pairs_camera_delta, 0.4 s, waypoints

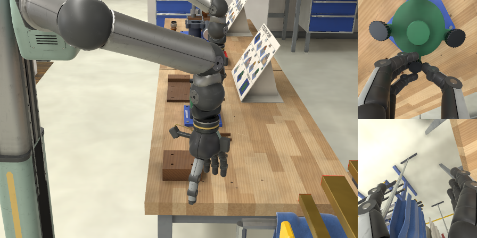R 62 154 1159, 0 90 43, 44 -39 81, 122, tips 0 -71 144, 23 69 147, 0 69 147, -23 69 147. L 143 -126 1889, -1 91 40, 70 -28 66, 21, tips 0 16 144, 23 -6 142, 0 -22 148, -23 -4 142. Base. Camera 806, 1 -91 -41

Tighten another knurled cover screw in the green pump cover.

R: position x=-1 y=+0 z=+0 grip=+1 thumb thumb_x=+0 thumb_y=+0 thumb_z=+0 index index_x=+0 index_y=+1 index_z=+0 middle middle_x=+0 middle_y=+0 middle_z=+0 ring ring_x=+0 ring_y=+0 ring_z=+0 | L: position x=-1 y=+3 z=+0 rotation rx=-0.2 ry=+21.0 rz=+9.3 grip=-15 thumb thumb_x=+0 thumb_y=-29 thumb_z=-16 index index_x=+0 index_y=+6 index_z=-3 middle middle_x=+0 middle_y=+28 middle_z=-11 ring ring_x=+0 ring_y=+6 ring_z=-2 | base forward=+0 left=+0 turn_left=+0.0
